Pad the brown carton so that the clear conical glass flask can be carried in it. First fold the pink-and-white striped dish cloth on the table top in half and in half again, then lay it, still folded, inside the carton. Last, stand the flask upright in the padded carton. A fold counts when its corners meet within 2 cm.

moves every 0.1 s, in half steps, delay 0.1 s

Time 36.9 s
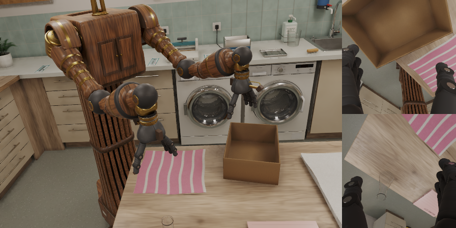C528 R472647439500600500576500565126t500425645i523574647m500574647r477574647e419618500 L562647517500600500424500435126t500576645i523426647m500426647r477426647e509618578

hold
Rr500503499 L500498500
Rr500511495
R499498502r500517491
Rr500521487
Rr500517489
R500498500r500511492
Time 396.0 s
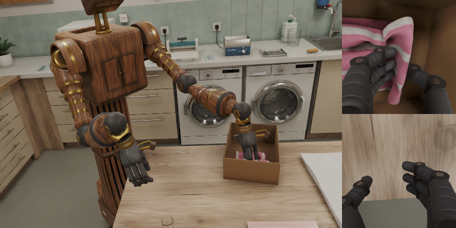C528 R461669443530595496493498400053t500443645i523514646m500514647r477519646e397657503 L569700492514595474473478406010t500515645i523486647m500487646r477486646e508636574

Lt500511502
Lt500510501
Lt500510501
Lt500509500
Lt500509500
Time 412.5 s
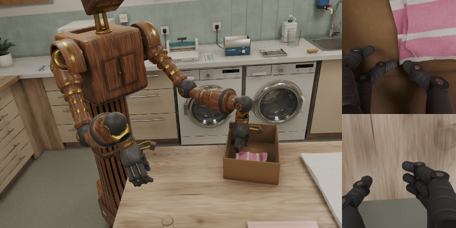C528 R461669443530595496493498400053t500443645i523514646m500514647r477519646e397657503 L562702523494600504454500411013t500518644i523451647m500487645r477451647e508647584

Lm500494501
Lm500494501
Lm500495501
hold
hold
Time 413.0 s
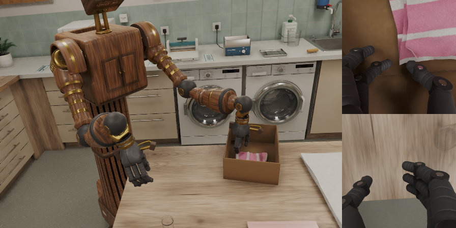C528 R461669443530595496493498400053t500443645i523514646m500514647r477519646e397657503 L562702523494600504454500411024t500522645i523451647m500480647r477451647e508647584

L500484496
L501470491
L502470485500496496500
L502478480501492491500
L502488478500490488500
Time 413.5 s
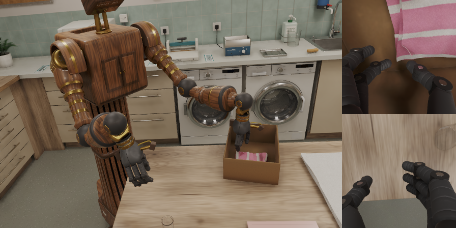C528 R461669443530595496493497400053t500443645i523514646m500514647r477519646e397657503 L563696519497600504457502410025t500522645i523451647m500479647r477451647e508644581

L504496477499488486500
L504504481500490488500
L502510489501494494500
L500516496
L500518500
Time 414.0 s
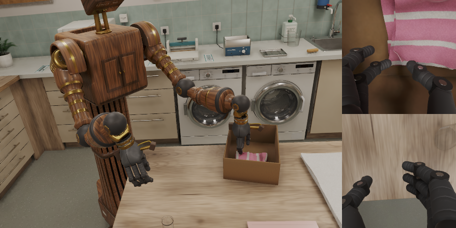C528 R461669443530595496493498400053t500443645i523514646m500514647r477519646e397657503 L564698515505600504464506407025t500522645i523451647m500479647r477451647e506643579

L499518502
L499516502
L499510502
hold
hold
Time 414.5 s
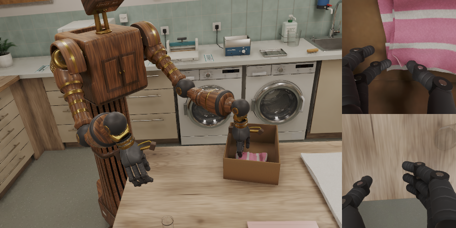C528 R461669443530595496493498400053t500443645i523514646m500514647r477519646e397657503 L564702515505600504464506407025t500522645i523451647m500479647r477451647e506644579

hold
Lt500493500m500506499
hold
Lt500492500m500506499
Lt500492499m500506499
Lt500491498m500506499
Lt500491498m500506499
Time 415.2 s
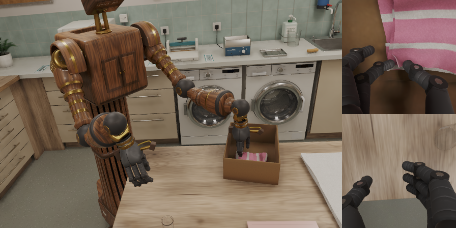C528 R461669443530595496493498400053t500443645i523514646m500514647r477519646e397657503 L564702515505600504464506407009t500514645i523451647m500487646r477451647e506644579

Lt500492498m500506499
Lm500506499
Lm500506498
hold
Lm500507498
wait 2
L498498503
L498498508499502502500m500506497
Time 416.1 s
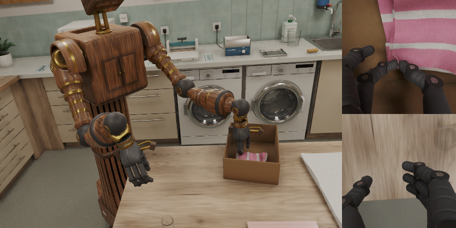C528 R461669443530595496493498400053t500443645i523514646m500514647r477519646e397657503 L564702516505600504464506407000t500508644i523451647m500491646r477451647e506644579

L497498510500504504500
L497498510500504504500
L497498510
L497498510501502503500
hold
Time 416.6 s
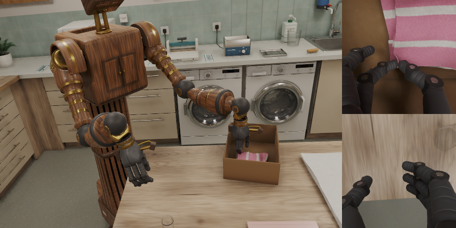C528 R461669443530595496493498400053t500443645i523514646m500514647r477519646e397657503 L563701518502600504461504408000t500508644i523451647m500491646r477451647e506646581

L499498502
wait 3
Lt500502501m500497499
Lm500495501
Lm500493502
Lm500492503
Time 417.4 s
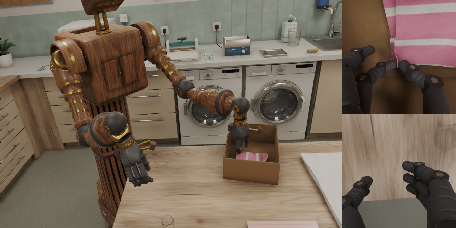C528 R461669443530595496493498400053t500443645i523514646m500514647r477519646e397657503 L563701518502600504461504408004t500509645i523451647m500487646r477451647e506646581

Lm500493502
Lm500494501
Lm500494500
Lm500495500
Lm500494500
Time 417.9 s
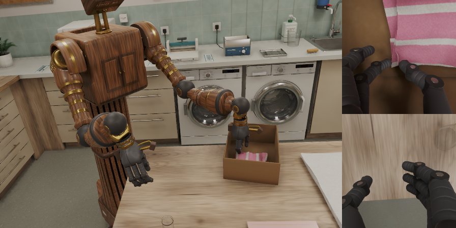C528 R461669443530595496493498400053t500443645i523514646m500514647r477519646e397657503 L563701518502600504461504408014t500510645i523451647m500478648r477451647e506646581

Lm500494500
Lm500494500
Lm500494500
Lm500493500
L500500504500502500500m500493500
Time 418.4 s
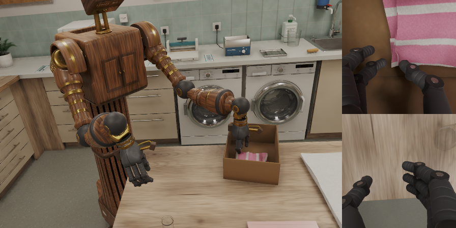C528 R461669443530595496493498400053t500443645i523514646m500514647r477519646e397657503 L563701518502600504461504408022t500510645i523451647m500470648r477451647e506646581

L499502509500504500500m500493500
L500502512501504498500m500493500
L500502512503504499500m500494500
L500502512503504502500m500494499
L499502509502504504500m500494499
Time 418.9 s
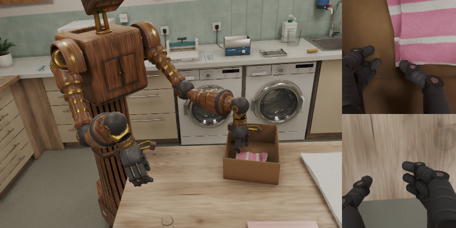C528 R461669443530595496493498400053t500443645i523514646m500514647r477519646e397657503 L563702521502600505458505410031t500510645i523451647m500461648r477451647e505648583

L499500509501502505500m500494499
L498498511500502507500m500494499
L497498512500504507500m500495499
L499494513501502505500
L501482510m500498500
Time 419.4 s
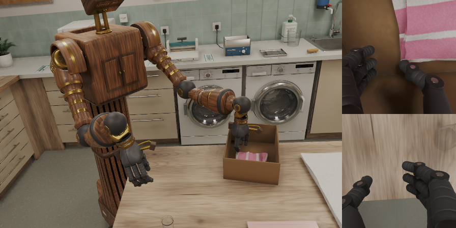C528 R461669443530595496493498400053t500443645i523514646m500514647r477519646e397657503 L562702524497600506455504411039t500510645i523451647m500452647r477451647e507648584

L501472505
L503470502498500499500
L510470499497496494500
L518470492491490483500
L525472485486484476500
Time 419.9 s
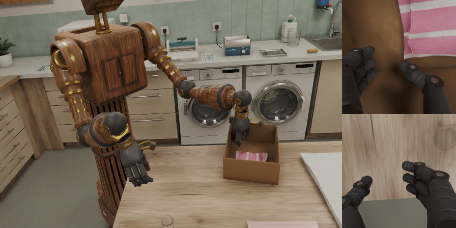C528 R461669443530595496493498400053t500443645i523514646m500514647r477519646e397657503 L564694524500600504457504410041t500510645i523451647m500451647r477451647e508648585

L527474481486482473500
L526476483487484474500
L522482487491488481500
L514488492494490487500
L506494497
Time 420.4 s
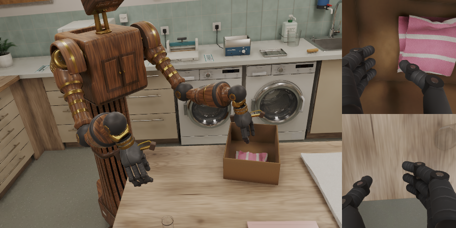C528 R461669443530595496493498400053t500443645i523514646m500514647r477519646e397657503 L572688519522597494472501404041t500510645i523451647m500451647r477451647e504652586

hold
L500498500498500499500
hold
hold
Lt500506499
Lt500506500
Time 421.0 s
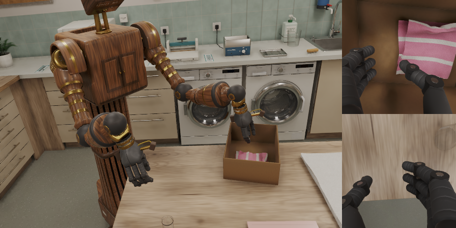C528 R461669443530595496493498400053t500443645i523514646m500514647r477519646e397657503 L572688519523597493472500404041t500510645i523451647m500451647r477451647e504652586

Lt500508501
Lt500510502
Lt500510502
Lt500509501
Lt500509500
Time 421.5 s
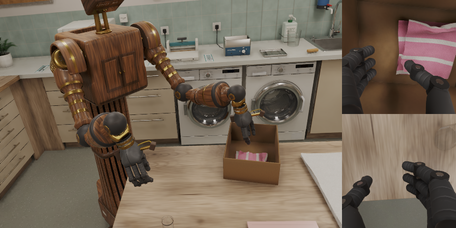C528 R461669443530595496493498400053t500443645i523514646m500514647r477519646e397657503 L572688519523597493472500404053t500521646i523451647m500451647r477451647e504652586

Lt500509500
Lt500509500
Lt500509500
Lt500509500
Lt500509499
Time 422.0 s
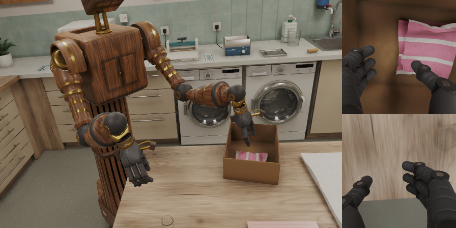C528 R461669443530595496493498400053t500443645i523514646m500514647r477519646e397657503 L572688519523597493472500404065t500533646i523451647m500451647r477451647e504652586

L499500502502502501500t500509499
L497506505509504505500t500509499
L493512508516506509500
L491518511523510511500
L490522513530514516500
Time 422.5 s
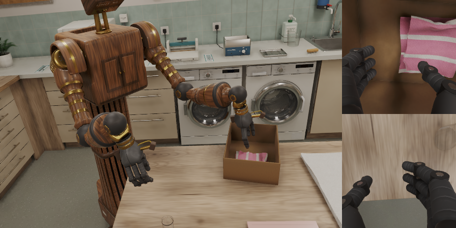C528 R461669443530595495493497400053t500443645i523514646m500514647r477519646e397657503 L571690521518598501468507405076t500544645i523451647m500451647r477451647e505648583

L490522513528514516500
L492518509521510512500
L493520508512506507500
L496520507
L497518510
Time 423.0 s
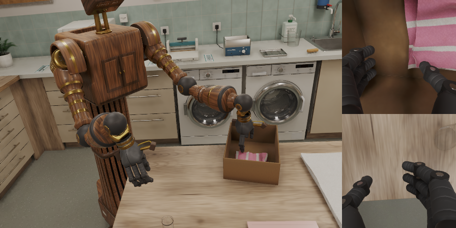C528 R461669443530595496493498400053t500443645i523514646m500514647r477519646e397657503 L569696524509598519458521412077t500545645i523451647m500451647r477451647e508641578

L497512510
L496508511
L496506511
L496504511
L494502510
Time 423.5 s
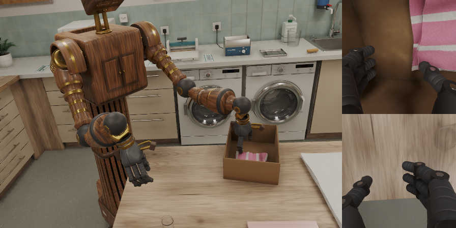C528 R461669443530595496493498400053t500443645i523514646m500514647r477519646e397657503 L568699527509598519458521412077t500546645i523451647m500451647r477451647e507645581

L494504510
L495504509
L495506509
L497504510
L499502506
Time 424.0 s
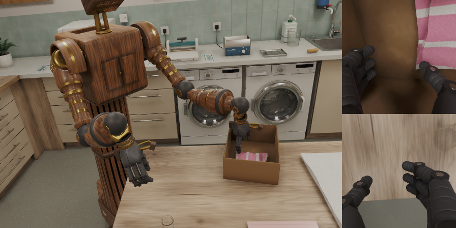C528 R461669443530595496493498400053t500443645i523514646m500514647r477519646e397657503 L567700529509598519458521412077t500546645i523451647m500451647r477451647e505648583

hold
hold
hold
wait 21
L499502502
hold
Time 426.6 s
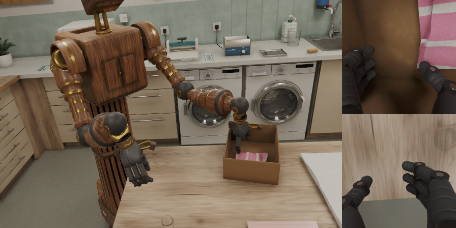C528 R461669443530595496493498400053t500443645i523514646m500514647r477519646e397657503 L566701530509598519458521412077t500546645i523451647m500451647r477451647e505649583

L499502502
hold
hold
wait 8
L500486500
L500470500
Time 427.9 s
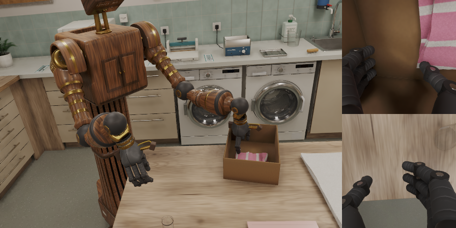C528 R461669443530595496493498400053t500443645i523514646m500514647r477519646e397657503 L566701530509598519458521412077t500546645i523451647m500451647r477451647e505649584

L501464494498498499500
L505464487493496496500
L511468474486492492500
L515476463483490490500
L515484467484492491500
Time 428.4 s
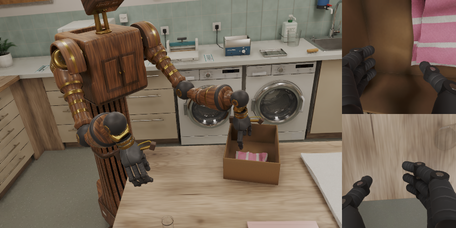C528 R461669443530595496493498400053t500443645i523514646m500514647r477519646e397657503 L568692525512599512463516408077t500546645i523451647m500451647r477451647e505648583

L511490477488494493500
L505494487
hold
hold
hold
L499512502506504501500
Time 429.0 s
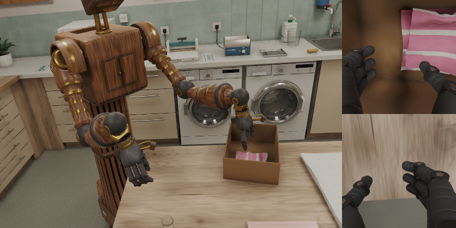C528 R461669443530595496493498400053t500443645i523514646m500514647r477519646e397657503 L570690520516599506467511406077t500546645i523451647m500451647r477451647e506646581

L498524503513508505500
L498528503514512508500
L499528502514512508500
L499524502509506505500
L499518502
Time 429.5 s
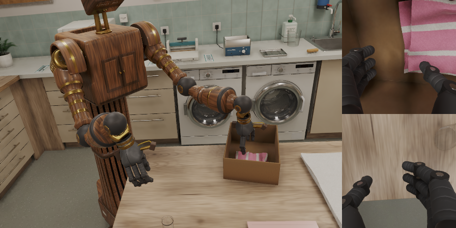C528 R461669443530595496493498400053t500443645i523514646m500514647r477519646e397657503 L570698521511598516458519411077t500546645i523451647m500451647r477451647e508640577

L499516502
L499514502
L498508503
L495504504
L492500505
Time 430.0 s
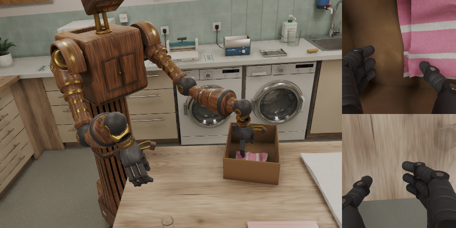C528 R461669443530595496493498400053t500443645i523514646m500514647r477519646e397657503 L569701522511598516458519411077t500546645i523451647m500451647r477451647e507641578

L492498505
L492498505
L492500505
L495500504
L495498504
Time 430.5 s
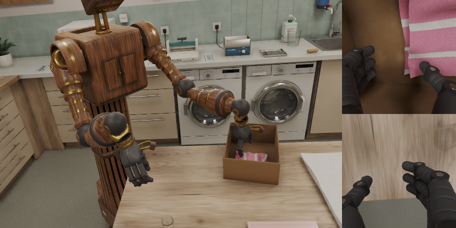C528 R461669443530595496493498400053t500443645i523514646m500514647r477519646e397657503 L568701523511598516458519411077t500546645i523451647m500451647r477451647e506644579

hold
hold
hold
L500500504
L500498507
L500496507
